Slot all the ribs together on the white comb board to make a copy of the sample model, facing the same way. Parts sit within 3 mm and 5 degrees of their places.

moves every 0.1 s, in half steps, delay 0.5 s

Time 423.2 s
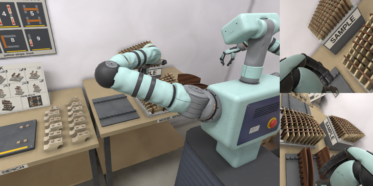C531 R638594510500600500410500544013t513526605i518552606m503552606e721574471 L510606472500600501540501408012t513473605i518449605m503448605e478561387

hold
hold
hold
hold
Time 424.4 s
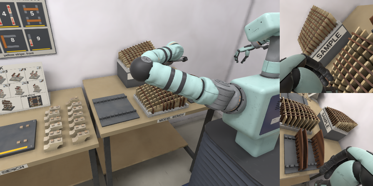C531 R664594523500600500410500544013t513526605i518552606m503552606e747574484 L535606485500600501540501408012t513473605i518449605m503448605e503561400

L519494517
L523494524
L530500531
L535506537503498501500
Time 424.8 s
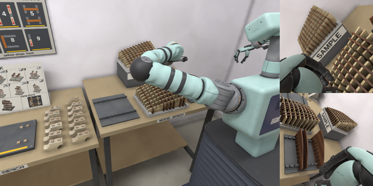C531 R664594522501600500410501544013t513526605i518552606m503552606e747574484 L535606485500600501540501408012t513473605i518449605m503448605e503561400

L542510545
L550512552
L557516559
L559518563503498501500
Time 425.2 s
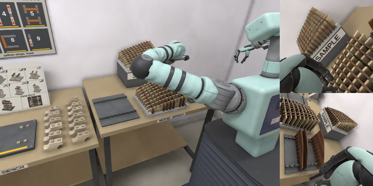C531 R664594523501600500410500544013t513526605i518552606m503552606e747574484 L539605489500600501540501408012t513473605i518449605m503448605e504561406

L562518564
L564518563
L564518563503498501500
L563520561
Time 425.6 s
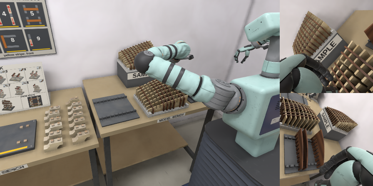C531 R664594523501600500410501544013t513526605i518552606m503552606e747574484 L548608499500600501541501409012t513473605i518449605m503448605e507562421

L562518559
L560516560504500500500
L561518562504498500500
L559518563
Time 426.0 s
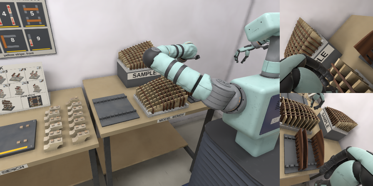C531 R664594523501600500410501544013t513526605i518552606m503552606e747574484 L561612514499600501542502409012t513473605i518449605m503448605e517564441

L554518559
L549518553
L540518546504498500500
L534516538
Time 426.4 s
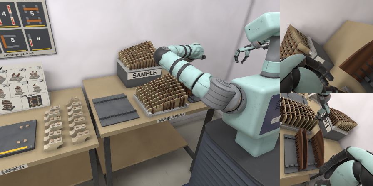C531 R664594523501600500410501544013t513526605i518552606m503552606e747574483 L575617528499600502543502410012t513473605i518449605m503448605e530567456

L526514529
L519512521
L512508514
L507504508
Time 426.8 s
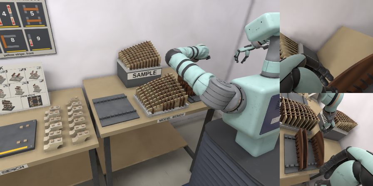C531 R664594523501600500410501544013t513526605i518552606m503552606e747574483 L588622542499600502544503410012t513473605i518449605m503448605e546573466

L502500503
hold
hold
hold
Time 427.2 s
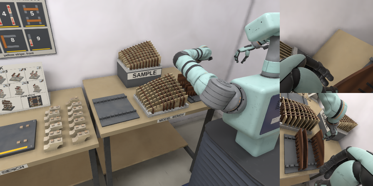C531 R664594523501600500410500544013t513526605i518552606m503552606e747574483 L595626550499600503545503411012t513473605i518449605m503448605e556577470

hold
hold
L497496495
hold
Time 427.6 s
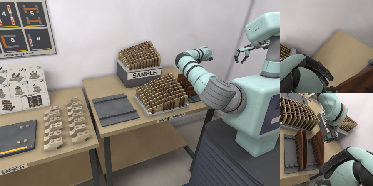C531 R664594523500600500410500544013t513526605i518552606m503552606e747574484 L596627551499600504545504411012t513473605i518449605m503448605e559578471

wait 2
L499500498
L499504498
L499506498501500502500
L499508498
L499508498
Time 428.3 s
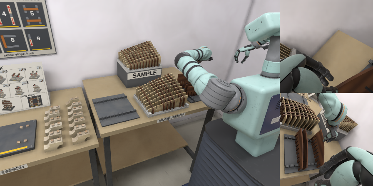C531 R664594523500600500410500544013t513526605i518552606m503552606e747574484 L595627551499600504545504411012t513473605i518449605m503448605e558578470

L499508498
L498508497
L498506497
L498506497
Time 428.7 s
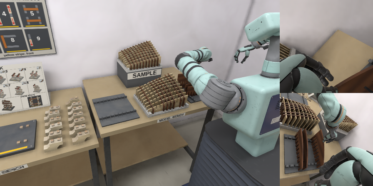C531 R664594523500600500410500544013t513526605i518552606m503552606e747574484 L595628552498600504545505411012t513473605i518449605m503448605e559578471

L498508497
L500506496
hold
hold
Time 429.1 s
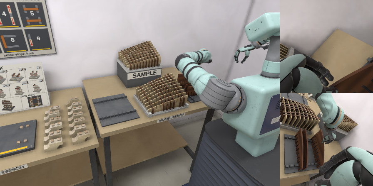C531 R664594523500600500410500544013t513526605i518552606m503552606e747574484 L595631552498600504545505411012t513473605i518449605m503448605e559580471

Lt500497499m500502500
Lt500494499i499504500m500505500
hold
Li500504500m500505500
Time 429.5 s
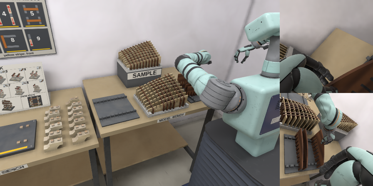C531 R664594523500600500410500544013t513526605i518552606m503552606e747574484 L595633552498600504545505411012t513473605i518449605m503448605e559581471

Lt500501500i500504500m500501500
Li500504500
Li500505500
Lt500497499i500501499m500502499
Lt500492498i500502499m501503499
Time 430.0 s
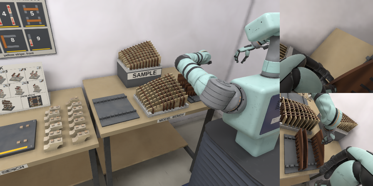C531 R664594523500600500410500544013t513526605i518552606m503552606e747574484 L595633552498600504545505411004t513469604i517452605m503452606e559581471

Lt501488496i499504497m501504498
Li499505498
Lm500504498
L499494498t501491497i500506498
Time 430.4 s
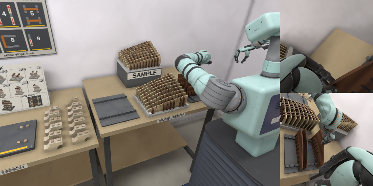C531 R664594523500600500410500544013t513526605i518552606m503552606e747574484 L595633552498600504545505411004t513471605i518455606m503453606e559581471

L499490498
L500482496
L500474496
L497468495
L496464493500502500500
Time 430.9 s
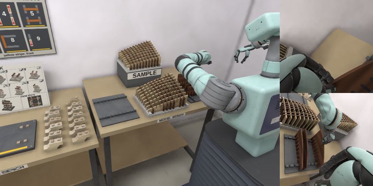C531 R664594523500600500410500544013t513526605i518552606m503552606e747574484 L595633552498600504545505411002t513468604i517454605m504453605e559581471

L496458493500504500500e496474498
L495452491500506500500
L492452491500506500500
L492456491500506500500
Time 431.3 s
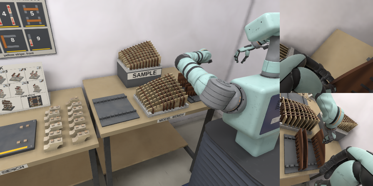C531 R664594523500600500410500544013t513526605i518552606m503552606e747574483 L596630552498600504545505411002t513468604i518454605m504453605e559580471

L492460491500506500500
L494468490500506500500
L495476491500506500500
L494482494
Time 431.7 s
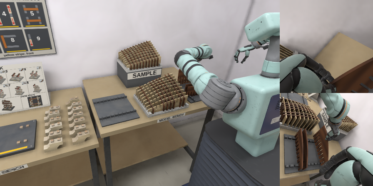C531 R664594523500600500410500544013t513526605i518552606m503552606e747574483 L595622551498600504542505409002t513468604i518454605m504453605e557574470

L497488495
hold
L498496497
hold
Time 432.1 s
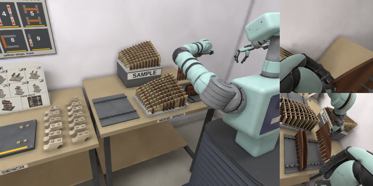C531 R664594523500600500410500544013t513526605i518552606m503552606e747574484 L594614549498600505538505408002t513468604i518454605m504453605e554570468

hold
L498492497500502500500
L497488495
L496482493502504499500
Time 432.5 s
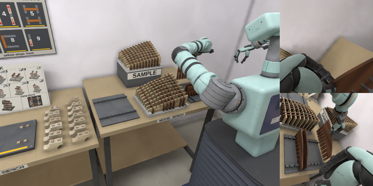C531 R664594523500600500410500544013t513526605i518552606m503552606e747574484 L593612549498600504537505407002t513468604i518454605m504453605e553569468

L495476491502506499500
L492470491500506500500
L491466489500508500500
L489458485500510500500
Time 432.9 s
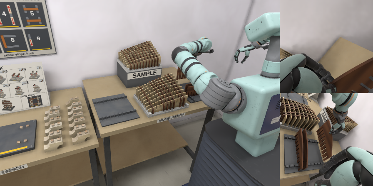C531 R664594523500600500410500544013t513526605i518552606m503552606e747574484 L593612549498600504536505407002t513468604i518454605m504453605e553569468

L487452485500512500500
L485448481500516500500
L480448477500520500500
L478456473500524500500
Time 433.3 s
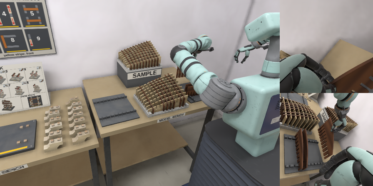C531 R664594523500600500410500544013t513526605i518552606m503552606e747574483 L592607548498600505532505406002t513468604i518454605m504453605e550567467

L475468473502526499500
L472482472501526497500
L471492470499528498500
L470494469500528500500
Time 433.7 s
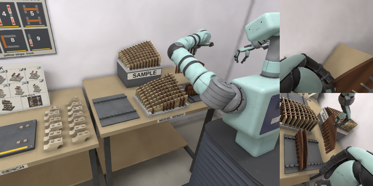C531 R664594523500600500410500544013t513526605i518552606m503552606e747574484 L589598545499600505523505403002t513468604i518454605m504453605e545564464

L471494470500528500500
L471498470500528500500
L471500470500528500500
L471498470500528500500
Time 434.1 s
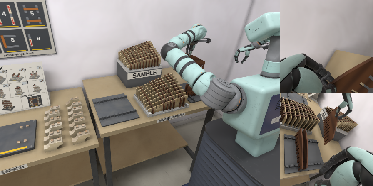C531 R664594523500600500410500544013t513526605i518552606m503552606e747574484 L584591540500600506504506400002t513468604i518454605m504453605e536563458

L472496472499526498500
L472496472499526498500
L471498470500528500500
L471500470500528500500
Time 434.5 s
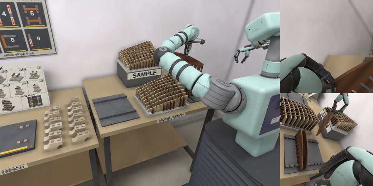C531 R664594523500600500410500544013t513526605i518552606m503552606e747574483 L578591534502600507482507402002t513468604i518454605m504454605e527567453

L471500470500528500500
L471498470500528500500
L473500469500528500500
L476502470500528500500
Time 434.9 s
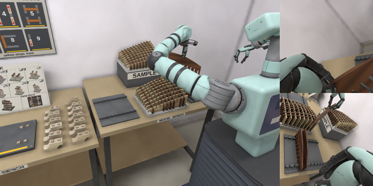C531 R664594523500600500410500544013t513526605i518552606m503552606e747574483 L572591528503600506462507408002t513468604i518454605m504454605e520572447

L476500470500528500500
L474500471500528500500
L475502473500526500500
L476502474500524500500
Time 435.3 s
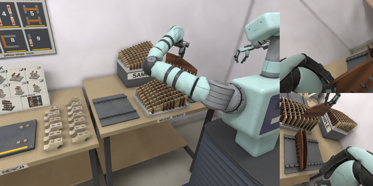C531 R664594523500600500410500544013t513526605i518552606m503552606e747574483 L566591522504600506443508418002t513468604i518454605m504454605e515576442

L476504474500524500500
L480506477500520500500
L484506479500518500500
L486508483498516501500
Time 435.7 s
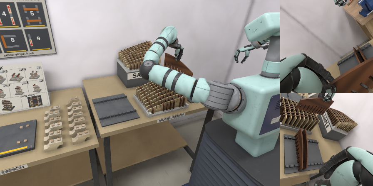C531 R664594523500600500410500544013t513526605i518552606m503552606e747574483 L561592516506600506426508433002t513468604i518454605m504454605e512579438

L487510485498514501500
L490512487500510500500
L494510490500508500500
L495508491
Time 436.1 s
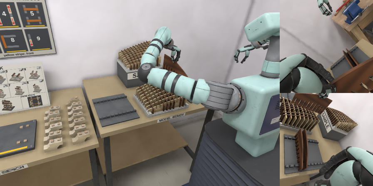C531 R664594523500600500410500544013t513526605i518552606m503552606e747574483 L556594511507600505416509447002t513468604i518454605m504454605e510581435

L497504495500502500500t501492497m500504498
L500500496500502500500
hold
hold
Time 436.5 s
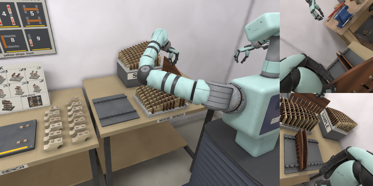C531 R664594523500600500410500544013t513526605i518552606m503552606e747574483 L553597508507600504411508456002t513468604i518454605m504454605e509583433

hold
hold
L498500497500502500500
L498502497
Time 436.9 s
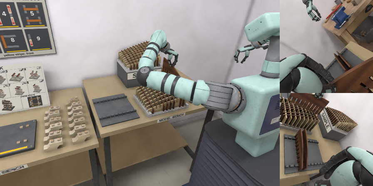C531 R664594523501600500410500544013t513526605i518552606m503552606e747574483 L552598507507600504409508459002t513468604i518454605m503454605e509584433

L498502497500502500500
L498502497500504500500
hold
hold
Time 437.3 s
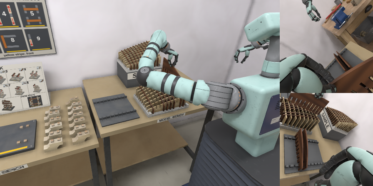C531 R664594523501600500410500544013t513526605i518552606m503552606e747574483 L552598507507600504409508459002t513468604i518454605m503454605e509584433

hold
hold
L499498498
L499500498
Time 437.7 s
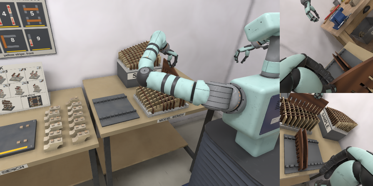C531 R664594523501600500410500544013t513526605i518552606m503552606e747574483 L552600507507600504408508461002t513468604i518454605m503454605e509585433

L498502497
L500502496
L500502496
L501504497
L501508497
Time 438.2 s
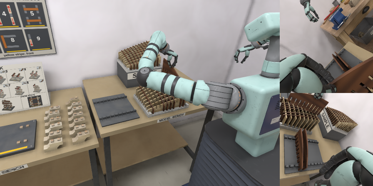C531 R664594523500600500410500544013t513526605i518552606m503552606e747574483 L552600507507600504408508461002t513468604i518454605m503454605e509585433

L500508496
L500506496
L501506497
L501506497
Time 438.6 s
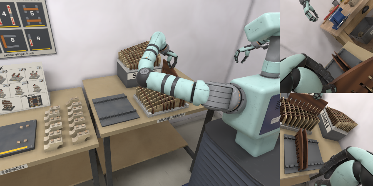C531 R664594523500600500410500544013t513526605i518552606m503552606e747574483 L552601506507600504408508461002t513468604i518454605m503454605e509586433

L499506498
L499508498
L499508498
L500506496
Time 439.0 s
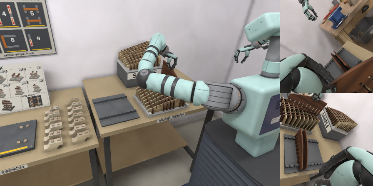C531 R664594523500600500410500544013t513526605i518552606m503552606e747574483 L552603506507600503408508461002t513468604i518454605m503454605e509587432

L500504496
L499506498
L499508498
L501508497
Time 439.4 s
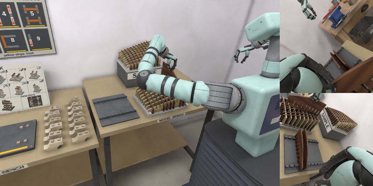C531 R664594523500600500410500544013t513526605i518552606m503552606e747574483 L552606506507600503408508461002t513468604i518454605m503454605e509589432

L501508497
L499508498
L501506497
L501506497
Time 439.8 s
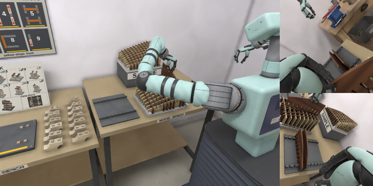C531 R664594523500600500410500544013t513526605i518552606m503552606e747574483 L551608506507600504408508461002t513468604i518454605m503454605e509590432

L501506497
L499508498
L499508498
L501506497
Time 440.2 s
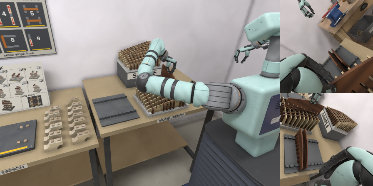C531 R664594523500600500410500544013t513526605i518552606m503552606e747574483 L551610507507600503408508461002t513468604i518454605m503454605e509591431

L501506497
L501508497
L501506497
hold
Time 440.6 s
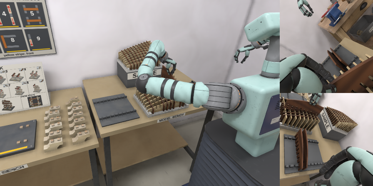C531 R664594523500600500410500544013t513526605i518552606m503552606e747574483 L551613507507600504408508461002t513468604i518454605m503454605e509593431

hold
hold
hold
hold
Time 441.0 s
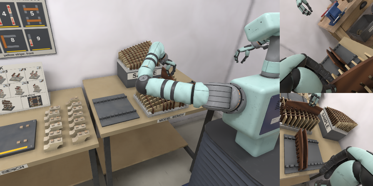C531 R664594523500600500410500544013t513526605i518552606m503552606e747574483 L552615507507600503408508461002t513468604i518454605m503454605e509594431

L500498496
hold
L501500497
L501500497
L501500497
L501502497
L501504497t501492498i499507497m500503499
L501504497
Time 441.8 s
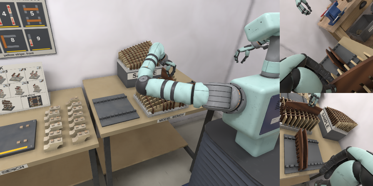C531 R664594523500600500410500544013t513526605i518552606m503552606e747574483 L552616506507600504408508461002t513468604i518454605m503454605e509595431

L501504497
L499506498
L499506498
L501506497
